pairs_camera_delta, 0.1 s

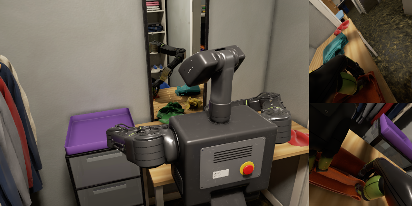R 205 234 1312, 2 92 39, -99 7 -11, 8, tips 16 38 122, 21 61 125, 4 61 125, -13 56 122, -28 58 109. L 248 287 1181, 11 90 41, -96 21 -19, 1, tips 16 -41 123, 23 -57 126, 4 -57 125, -13 -53 122, -28 -54 109. Base. Camera 1580, -6 -92 -40

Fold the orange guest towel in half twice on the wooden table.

R: position x=+1 y=+1 z=+1 rotation rx=-0.1 ry=+0.0 rz=+0.0 grip=-8 thumb thumb_x=+0 thumb_y=+0 thumb_z=+0 index index_x=+0 index_y=-3 index_z=-1 middle middle_x=+0 middle_y=+0 middle_z=-1 ring ring_x=+0 ring_y=+5 ring_z=+0 little little_x=+0 little_y=+5 little_z=+0 | L: position x=+1 y=+3 z=+1 rotation rx=-0.1 ry=+0.1 rz=+0.0 grip=+11 thumb thumb_x=-1 thumb_y=+10 thumb_z=+1 index index_x=-1 index_y=-5 index_z=+0 middle middle_x=+0 middle_y=-5 middle_z=+0 ring ring_x=+1 ring_y=-8 ring_z=-1 little little_x=+0 little_y=-10 little_z=+0 | base forward=+0 left=+0 turn_left=+0.0
